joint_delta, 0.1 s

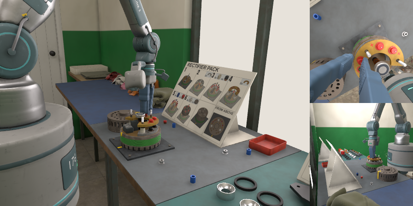R joints -37 32 121 -5 32 -113, 386 255 120, -4 -9 -100, -42 -90 10, 20. Torso joints 255. Camera 328 -631 399, 10 96 -27, 99 -11 0

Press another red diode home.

R500506500500494500500
